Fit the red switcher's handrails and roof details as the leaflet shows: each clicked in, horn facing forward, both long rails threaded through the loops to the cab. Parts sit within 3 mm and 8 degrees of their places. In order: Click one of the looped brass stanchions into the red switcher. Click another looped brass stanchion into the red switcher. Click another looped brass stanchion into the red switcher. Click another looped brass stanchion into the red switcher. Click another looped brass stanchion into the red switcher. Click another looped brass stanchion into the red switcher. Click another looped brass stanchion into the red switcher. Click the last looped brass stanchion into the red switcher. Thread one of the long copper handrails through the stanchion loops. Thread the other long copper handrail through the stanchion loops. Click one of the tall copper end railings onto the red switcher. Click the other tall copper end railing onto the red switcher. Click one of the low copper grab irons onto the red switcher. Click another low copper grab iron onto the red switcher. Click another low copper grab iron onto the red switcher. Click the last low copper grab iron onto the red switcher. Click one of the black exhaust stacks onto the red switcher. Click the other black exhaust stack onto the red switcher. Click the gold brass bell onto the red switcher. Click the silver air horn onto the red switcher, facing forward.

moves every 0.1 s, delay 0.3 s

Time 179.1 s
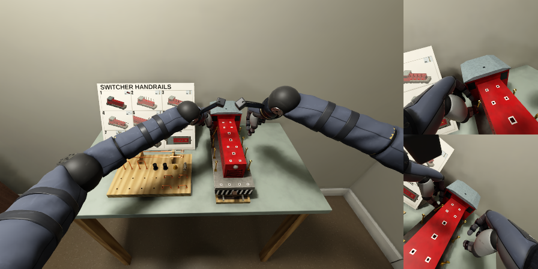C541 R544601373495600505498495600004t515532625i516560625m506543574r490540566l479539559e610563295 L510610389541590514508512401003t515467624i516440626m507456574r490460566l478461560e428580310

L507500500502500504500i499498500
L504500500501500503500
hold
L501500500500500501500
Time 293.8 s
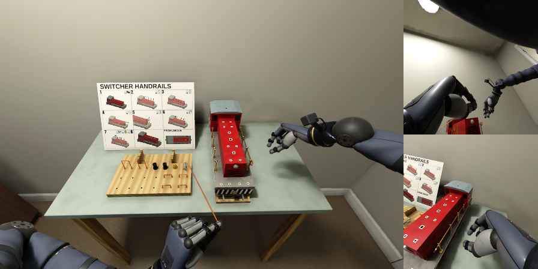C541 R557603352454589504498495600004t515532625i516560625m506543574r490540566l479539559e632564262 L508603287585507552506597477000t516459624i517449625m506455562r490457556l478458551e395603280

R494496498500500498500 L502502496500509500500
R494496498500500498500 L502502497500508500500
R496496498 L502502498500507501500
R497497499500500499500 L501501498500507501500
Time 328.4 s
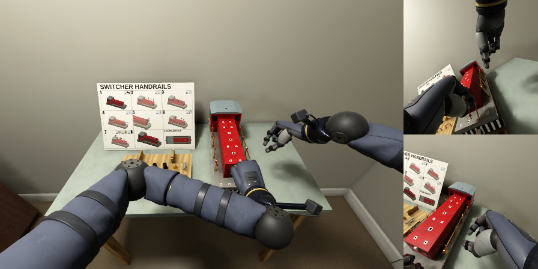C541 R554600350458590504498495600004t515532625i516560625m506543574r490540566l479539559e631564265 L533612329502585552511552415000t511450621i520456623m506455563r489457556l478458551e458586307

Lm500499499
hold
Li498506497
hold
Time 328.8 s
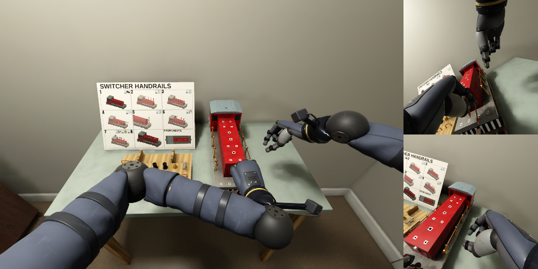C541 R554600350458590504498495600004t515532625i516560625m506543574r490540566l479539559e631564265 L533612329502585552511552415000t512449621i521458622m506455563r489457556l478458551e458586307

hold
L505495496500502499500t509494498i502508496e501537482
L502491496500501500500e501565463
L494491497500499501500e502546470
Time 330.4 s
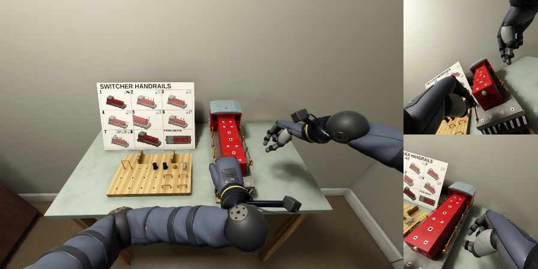C541 R554600350458590504498495600004t515532625i516560625m506543574r490540566l479539559e631564265 L514605326503585553515552416000t510448619i519459621m506454562r489457556l478458551e446615289

L470500503501496498500e476507490
L470502508501495497500e475503493
L471505512502494496500e474502493
L471506514502493496500e477505488
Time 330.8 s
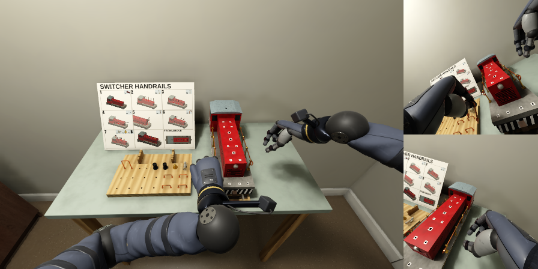C541 R554600350458590504498495600004t515532625i516560625m506543574r490540566l479539559e631564265 L501605327502584554519553417000t510448619i519459621m506454562r489457556l478458551e437621282

L471506514502492495500e484511479
L470506515502492495500e489515472
L470506515502493496500e488512475
L470506515502493496500e484505484
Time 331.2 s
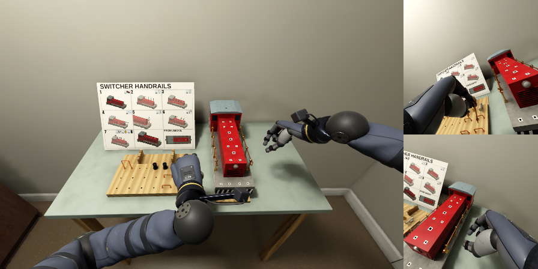C541 R554600350458590504498495600004t515532625i516560625m506543574r490540566l479539559e631564265 L489607333502583556531553421000t510448619i519459621m506454562r489457556l478458551e427623276

L471506514502493495500e482500490
L471505514502493495500
L471505514502493496500
L472506514502492496500
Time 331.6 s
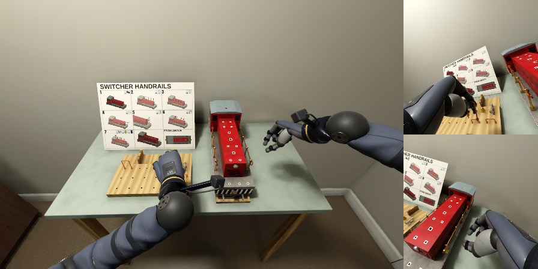C541 R554600350458590504498495600004t515532625i516560625m506543574r490540566l479539559e631564265 L477609339502581558541552425000t510448619i519459621m506454562r489457556l478458551e421626268

L473508513502492495500
L474508513503493495500e485498492
L474507513502493496500
L475508512502493496500
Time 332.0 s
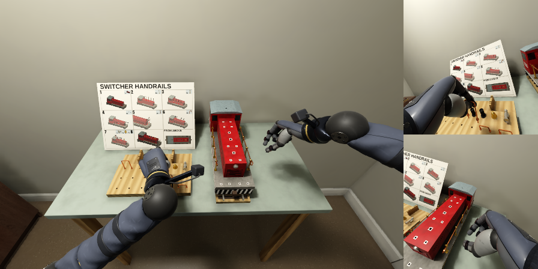C541 R554600350458590504498495600004t515532625i516560625m506543574r490540566l479539559e631564265 L464613346501579561554551433000t510448619i519459621m506454562r489457556l478458551e414626264

L476508511502494496500
L477507511502494496500
L478506511501494496500
L480507511501495497500e493497498
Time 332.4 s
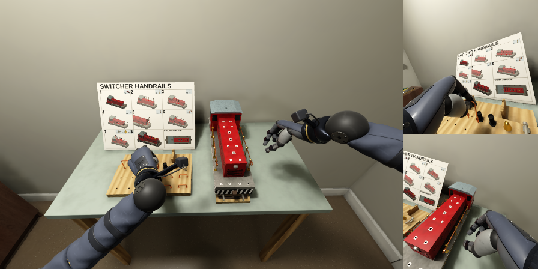C541 R554600350458590504498495600004t515532625i516560625m506543574r490540566l479539559e631564265 L454615351500578563562549439000t510448619i519459621m506454562r489457556l478458551e409625261

L482507510502495497500e493497498
L485509508501496498500
L489511507501498499500
L492512506501499499500t507493498i501504498
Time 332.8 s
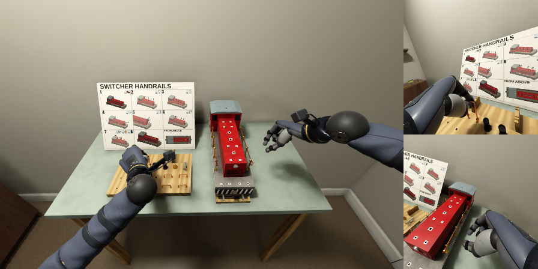C541 R554600350458590504498495600004t515532625i516560625m506543574r490540566l479539559e631564265 L445619355499576565569547445000t510448619i519459621m506454562r489457556l478458551e407624260

L494512505500499499500
L495510504
L495508503500499500500
L497505501t505494498
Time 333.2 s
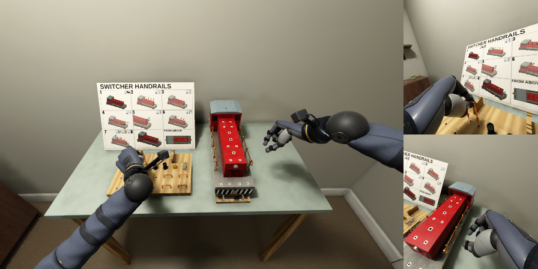C541 R554600350458591504498495600004t515532625i516560625m506543574r490540566l479539559e631564265 L440624359499576565573546448000t511447620i519458622m506454562r489457556l478458551e406625258

hold
L500500500
hold
hold
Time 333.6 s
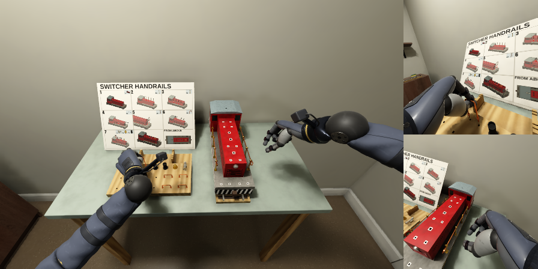C541 R554600350458590504498495600004t515532625i516560625m506543574r490540566l479539559e631564265 L439626360499576565573545449000t511447620i520458622m506454562r489457556l478458551e406625257

L500500500500502499500
L500500500500504499500
L499501500500506499500
L500502499499507499500
L500501499499506499500
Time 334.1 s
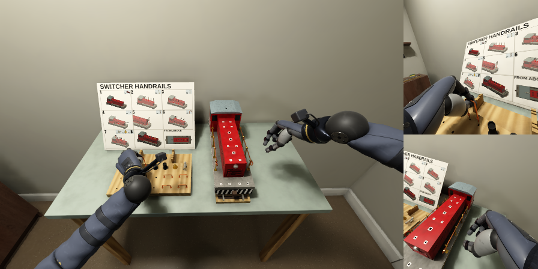C541 R554600350458590504498495600004t515532625i516560625m506543574r490540566l479539559e631564265 L439626360501576565572545447000t511447620i520458622m506454562r489457556l478458551e404624257

L500500499500505499500
hold
hold
hold
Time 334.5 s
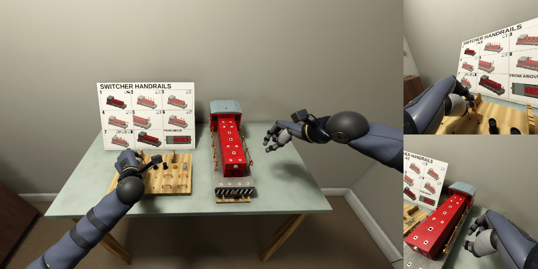C541 R554600350458590504498495600004t515532625i516560625m506543574r490540566l479539559e631564265 L439627359508576564567544440000t511447620i520458622m506454562r489457556l478458551e400623255

hold
Lt504494497
L500500500
hold
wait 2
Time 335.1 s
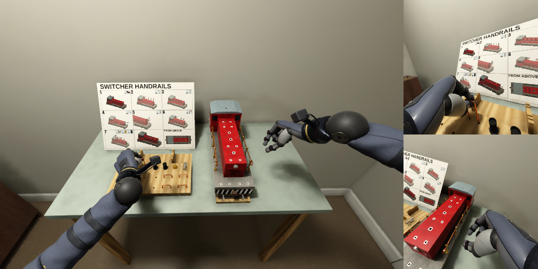C541 R554600350458591504498495600004t515532625i516560625m506543574r490540566l479539559e631564265 L439627359508576564567544440000t511447619i520458622m506454562r489457556l478458551e400623254

L500501501
L500502501
L500502500
L500502500
L500502500
L500503500
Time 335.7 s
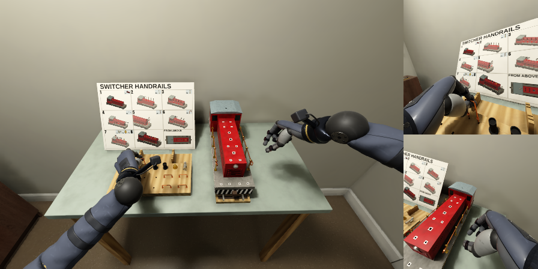C541 R554600350458591504498495600004t515532625i516560625m506543574r490540566l479539559e631564265 L439627360508576564567544440000t511447619i520458622m506454562r489457556l478458551e400623254

L500503500
L500503500
L500503500e497498501
L500503500e497498501
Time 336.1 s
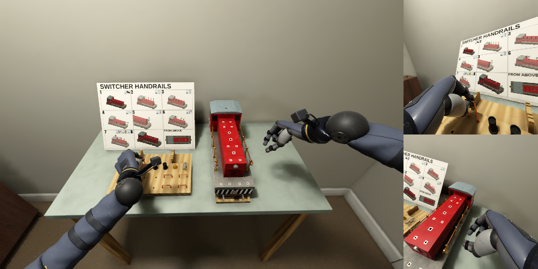C541 R554600350458591504498495600004t515532625i516560625m506543574r490540566l479539559e631564265 L439629360508576564567544440000t511447619i520458622m506454562r489457556l478458551e400623254

L499502500e499499500
hold
Lt503494498i499504498
hold
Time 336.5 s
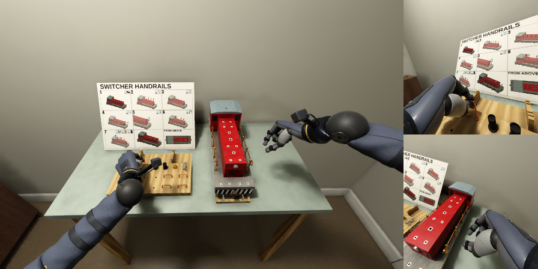C541 R554600350458591504498495600004t515532625i516560625m506543574r490540566l479539559e631564265 L439630360508576564567544440000t511447619i520458622m506454562r489457556l478458551e399622254

Li500505498
hold
hold
Lt503497499i501503498
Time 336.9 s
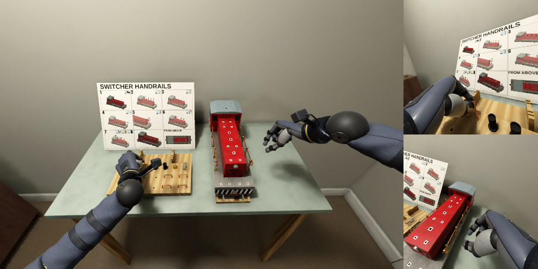C541 R554600350458590504498495600004t515532625i516560625m506543574r490540566l479539559e631564265 L439630360508576564567544440000t509447619i518457622m506454562r489457556l478458551e399623254

L499500499t501500500i500500499
L498500499t500502500i500498500
L498500499t500503500i499497500
L498500499t500505501i499495501
L498500499i499494501
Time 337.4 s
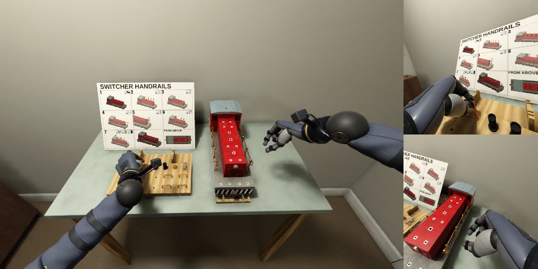C541 R554600350458590504498495600004t515532625i516560625m506543574r490540566l479539559e631564265 L438630360508576564567544440000t509447619i518457621m506454562r489457556l478458551e399622254

Li499494502
Lt503509503i499491503m500502503r500501502l500501501
L500499499499502502500t505513505i498489504m500501504r500500504l501502505
L500498499498504503500t506513505i498489504m500500506r500501504l500501503
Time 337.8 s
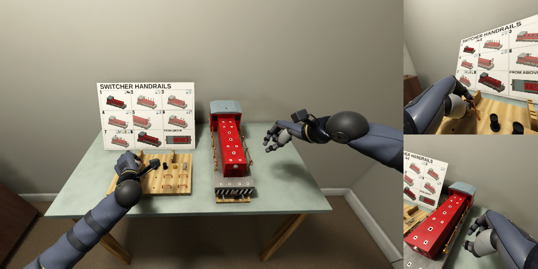C541 R554600350458591504498495600004t515532625i516560625m506543574r490540566l479539559e631564265 L438630359508576564567544440000t508447618i518456620m506454562r489457556l478458551e399622253

L500498499497506505500t506511504i498490503m500500504r500502506l501501505
L501497499497508506500i498492503m500502505l500501504
L501497499496509507500t502504501m500501505r500501504
L501497499495510508500t500506501i499495501m500501504l500500502
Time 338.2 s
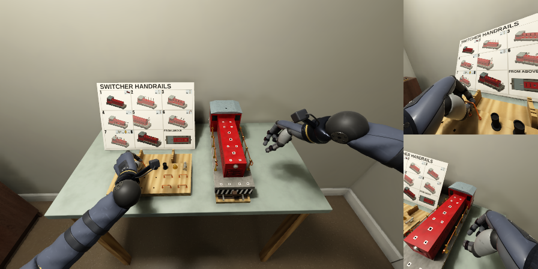C541 R554600350458590504498495600004t515532625i516560625m506543574r490540566l479539559e631564265 L438630359508578563563544437000t510459622i517447624m506455567r490458560l478460555e396621254

L501496499495510509500t500505501r500500502
L501495499495511509500m500500502l501500501
L502496498495512510500
L502496498495511510500
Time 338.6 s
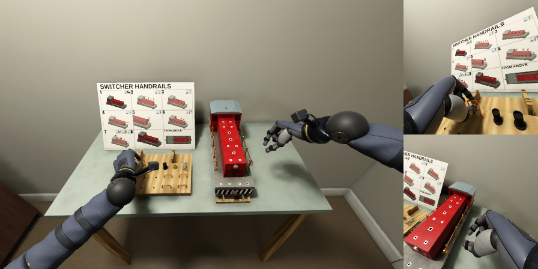C541 R554600350458590504498495600004t515532625i516560625m506543574r490540566l479539559e631564265 L438628358507583556546547425004t514467624i515439626m506457573r490460565l478461559e391616255

L501496499495510509500
L501496499495510508500
L501497499496510507500
L501497499497509506500
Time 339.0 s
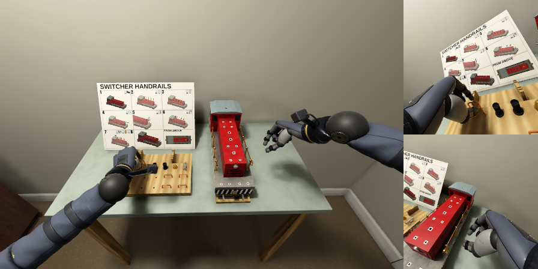C541 R554600350458591504498495600004t515532625i516560625m506543574r490540566l479539559e631564265 L439627357503587549529546416005t514468625i515438626m506457575r490460566l479461560e386610258

L501498499497506505500
L501498500498505504500
L501499500499503503500
Le497496502
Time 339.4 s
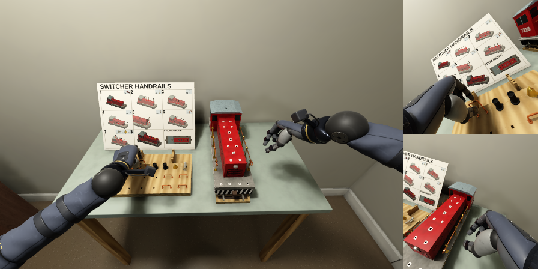C541 R554600350458591504498495600004t515532625i516560625m506543574r490540566l479539559e631564265 L439626357500590544512544411005t514468625i515438626m506457575r490460566l479461560e382605259

hold
hold
hold
L499499500
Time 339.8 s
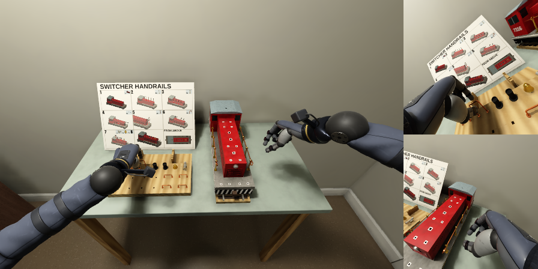C541 R554600350458591504498495600004t515532625i516560625m506543574r490540566l479539559e631564265 L439626357499590543508543410005t514468625i515438626m506457575r490460566l479461560e381603260

Lt501498500i501503500
Lt501493498i501507498m500500498r500500499l500500499
L499500500t500496500i500505500m500499500r501500500l500501500
Lt500496500i500505500
Lm500500501l500500501
Lt500496500i501506499
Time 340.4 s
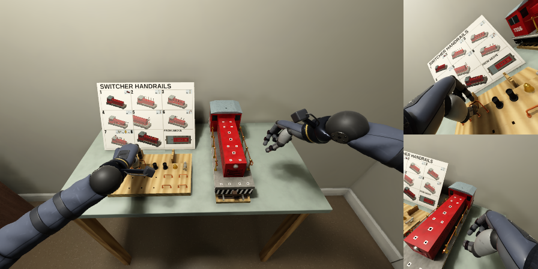C541 R554600350458591504498495600004t515532625i516560625m506543574r490540566l479539559e631564265 L439625357499590543508543410000t515463624i516444625m506457574r490460566l479461559e381603260

Lt500496500r499500500
Lt500499499i500502499
Lt501495498i501505498m500500498r500500498l500500498
Lm500500497r500500497
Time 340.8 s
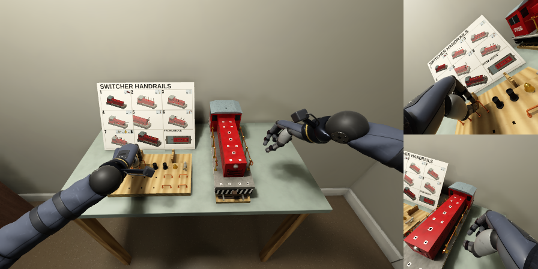C541 R554600350458591504498495600004t515532625i516560625m506543574r490540566l479539559e631564265 L439626357499590543508543410000t515462625i516447626m506456575r490460566l479461560e381603260

Lm500500497r500500497l501500497
Lm500500497r500500497
Lm500500497r500500497l501500497
Lm500500497
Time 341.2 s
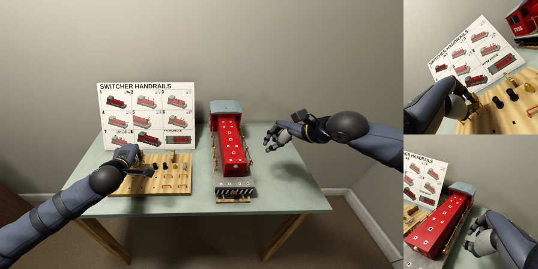C541 R554600350458591504498495600004t515532625i516560625m506543574r490540566l479539559e631564265 L439626357499590543508543410000t515461624i517447625m506456572r490460563l479461558e381603260

hold
Lm500500497r500499499l500499499
L500499500
L500498500
L500497500r500499499l500499499
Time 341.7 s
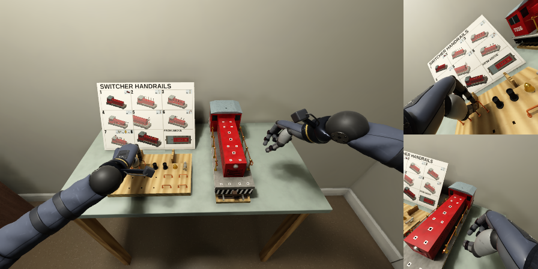C541 R554600350458591504498495600004t515532625i516560625m506543574r490540566l479539559e631564265 L439626357499590543508543410000t515461624i517447625m506456568r490460561l479461555e381603260

L500496499
L500496499
L500495500
L500494500
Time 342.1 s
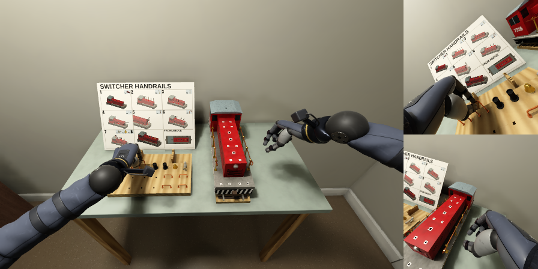C541 R554600350458591504498495600004t515532625i516560625m506543574r490540566l479539559e631564265 L439625357499590543508543410000t515461624i517447625m506456566r490459559l479459554e381603260

L500493500
L500493500
L500493500
L500494500
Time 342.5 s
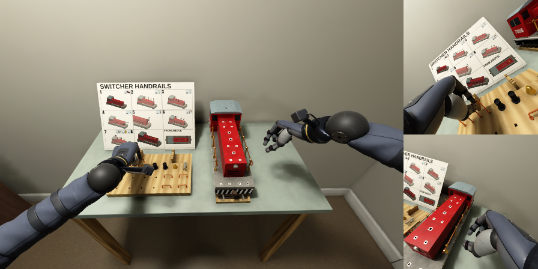C541 R554600350458591504498495600004t515532625i516560625m506543574r490540566l479539559e631564265 L439623357499590543508543410000t515461624i517447625m506456566r490459559l479459554e381602261

L500495500
hold
hold
hold
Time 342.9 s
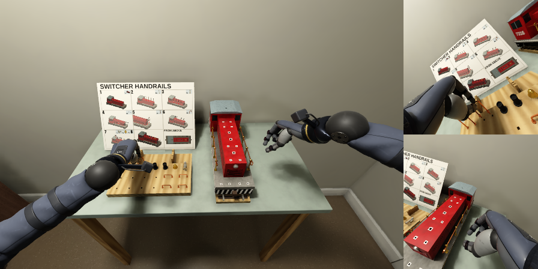C541 R554600350458591504498495600004t515532625i516560625m506543574r490540566l479539559e631564265 L439620357499590543508543410000t515461624i517447625m506456566r490459559l479459554e380601262

L503496498
L507492496
L510488496
L511487495
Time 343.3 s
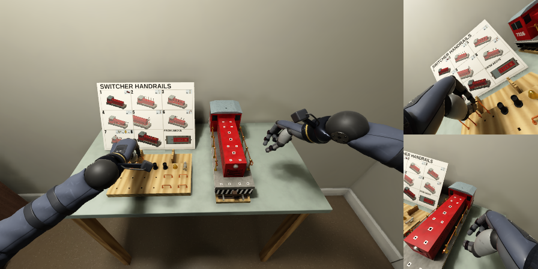C541 R554600350458591504498495600004t515532625i516560625m506543574r490540566l479539559e631564265 L440618356499590543508543410000t515461624i517447625m506456566r490459559l479459554e381601262

L514487493
L518488492
L521491490
L524494488499500499500
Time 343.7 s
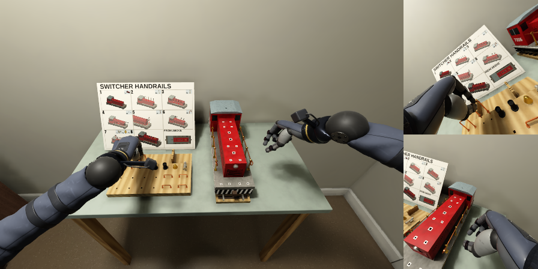C541 R554600350458591504498495600004t515532625i516560625m506543574r490540566l479539559e631564265 L444613354499590543508543410000t515461624i517447625m506456566r490459559l479459554e383602265

L526494487e517507514
L527493486e519507516
L529494485500499500500e523509516
L530494485
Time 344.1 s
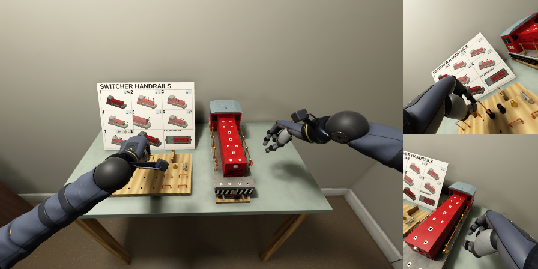C541 R554600350458591504498495600004t515532625i516560625m506543574r490540566l479539559e631564265 L454610349500591542508542410000t515461624i517447625m506456566r490459559l479459554e389606270

L531493484499500500500
L532493483499500500500
L533493483
L534493483499499499500
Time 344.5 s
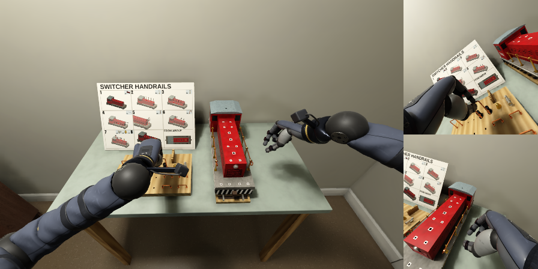C541 R554600350458591504498495600004t515532625i516560625m506543574r490540566l479539559e631564265 L467608342499591542509542410000t515461624i517447625m506456566r490459559l479459554e400610277

L534493482e537504518
L534494482e537501517
L535495485
L536496488e543505508
